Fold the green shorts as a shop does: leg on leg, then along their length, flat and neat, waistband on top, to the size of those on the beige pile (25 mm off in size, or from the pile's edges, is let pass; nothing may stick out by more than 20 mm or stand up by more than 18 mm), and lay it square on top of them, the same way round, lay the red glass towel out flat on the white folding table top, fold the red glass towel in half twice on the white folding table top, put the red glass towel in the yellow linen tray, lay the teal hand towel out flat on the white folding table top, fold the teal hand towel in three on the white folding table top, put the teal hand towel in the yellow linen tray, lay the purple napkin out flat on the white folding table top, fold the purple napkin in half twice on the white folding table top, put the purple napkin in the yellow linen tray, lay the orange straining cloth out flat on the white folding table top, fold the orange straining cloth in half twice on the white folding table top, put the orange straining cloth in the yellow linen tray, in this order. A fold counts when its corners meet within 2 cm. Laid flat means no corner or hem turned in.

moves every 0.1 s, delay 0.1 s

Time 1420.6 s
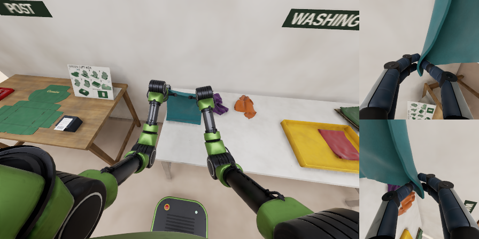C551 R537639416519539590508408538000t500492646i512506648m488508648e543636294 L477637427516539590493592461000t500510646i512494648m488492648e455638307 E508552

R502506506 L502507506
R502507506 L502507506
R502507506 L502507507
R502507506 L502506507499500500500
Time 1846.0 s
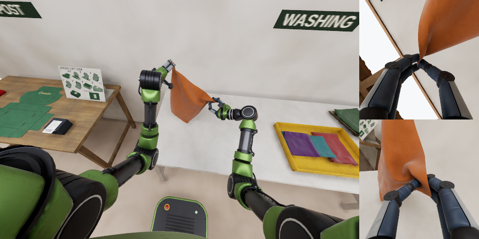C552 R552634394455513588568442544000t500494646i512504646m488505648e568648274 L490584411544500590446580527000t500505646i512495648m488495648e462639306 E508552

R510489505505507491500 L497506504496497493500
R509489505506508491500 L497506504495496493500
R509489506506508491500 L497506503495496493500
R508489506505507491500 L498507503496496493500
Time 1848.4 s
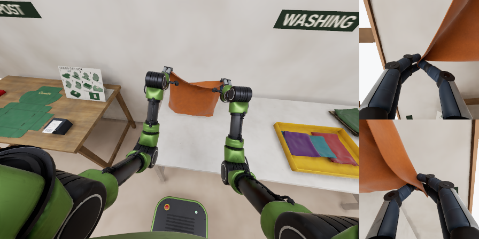C552 R567611410506510599517402508000t500495646i512504646m488505648e561641288 L486600423522506597489599497000t500505646i512495648m488496648e461638307 E508552

R503486508501506489500 L501506505498497494500
R501488507501505491500 L500505504498497494500
R501490505500504493500 L501504503
R500495503500502496500
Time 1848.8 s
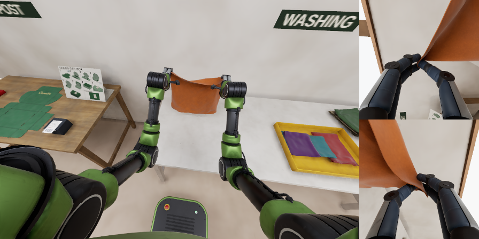C552 R568606414514508599505400507000t500495646i512504646m488505648e559639292 L486602425518507598496600494000t500505646i512495648m488496648e462638307 E508552

R500497500 L500500499500500499500
hold
hold
L500499499
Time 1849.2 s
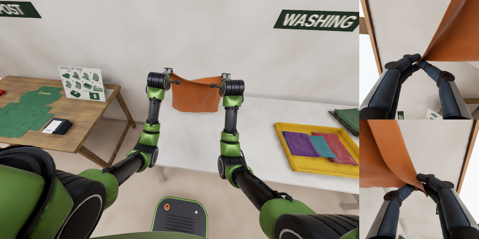C552 R568605415516507598501400507000t500495646i512504646m488505648e558638293 L487603425518507598498600493000t500505646i512495648m488496648e462638307 E508552

hold
hold
hold
hold
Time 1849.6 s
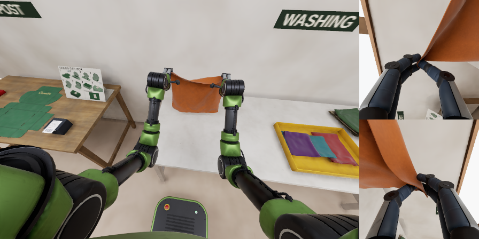C552 R568605415516507598501400507000t500495646i512504646m488505648e558638293 L487603426518507598498600493000t500505646i512495648m488496648e462638308 E508552

hold
hold
R500500502 L500499501
R501500505 L500500504
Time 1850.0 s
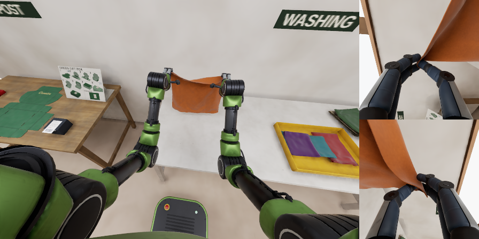C552 R568605415516507598501400507000t500495646i512504646m488505648e558638293 L487603425518507598498600493000t500505646i512495648m488496648e462638308 E508552

R502501509 L500500509
R503502511500501499500 L500501512
R503503513 L501501514
R502503513 L501501514
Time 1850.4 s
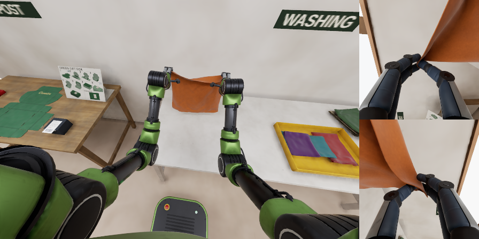C552 R569606418517507598501400507000t500495646i512504646m488505648e559637295 L487603429518507598498600493000t500505646i512495648m488496648e462637309 E508552

R502502513 L501501514
R503502513 L501500514
R503503513500501500500 L501501514
R503503513 L501501514
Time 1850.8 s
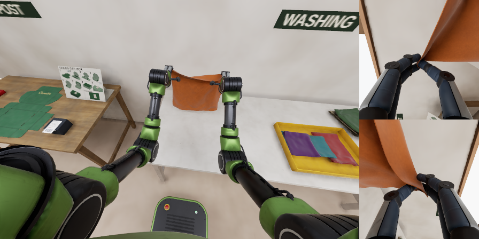C552 R570607423517507598500400507000t500495646i512504646m488505648e559635297 L487604435518507598498600493000t500505646i512495648m488496648e462634312 E508552

R503502514 L500501514
R503502513 L500502514
R503503513500501500500 L501501514
R503502513 L501500514
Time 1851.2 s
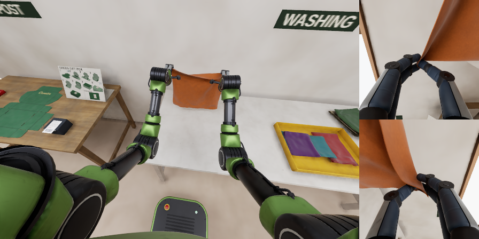C552 R570611426519507598501400507000t500495646i512504646m488505648e557634298 L486607438518507598498600493000t500505646i512495648m488496648e460633313 E508552

R503502514 L501501514
R503502514 L500501514500499500500
R503502513 L501501514
R503502513500501500500 L501501514
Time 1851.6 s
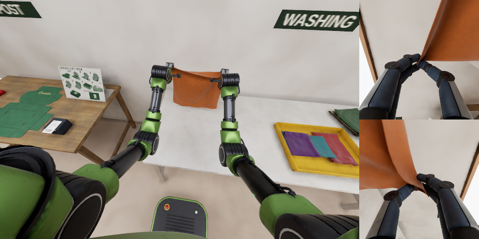C552 R571612432519507598501400507000t500495646i512504646m488505648e557631301 L487608444518507598498600493000t500505646i512495648m488496648e461630317 E508552

R503502513 L501500514
R503502513 L500501514
R503503513 L500501514
R503502513500501500500 L501501513
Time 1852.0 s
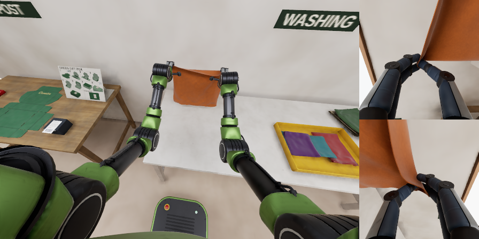C552 R572613437520507598501400507000t500495646i512504646m488505648e558628304 L487608449518507598498600493000t500505646i512495648m488496648e461627320 E508552

R503502513 L501501513
R503502513 L501501513
R502501511 L500500511500500499500
R502501508 L500500508
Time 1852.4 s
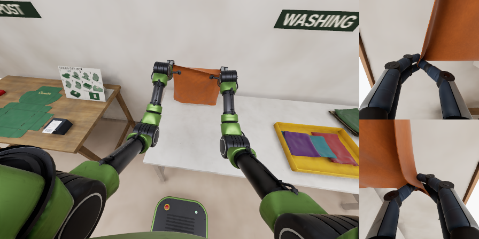C552 R573614442521507597501400507000t500495646i512504646m488505648e558624307 L487609455518507598498600493000t500505646i512495648m488496648e461623323 E508552

R501500504 L500499504
hold
hold
hold
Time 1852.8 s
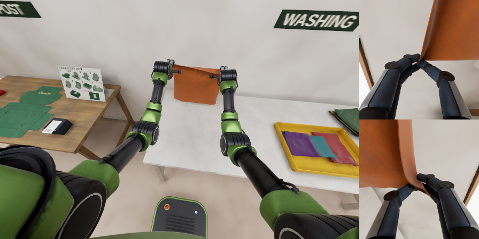C552 R573614444521507597501400507000t500495646i512504646m488505648e558622308 L487609456518507598499600493000t500505646i512495648m488496648e461621324 E508552

hold
L500499499
hold
hold
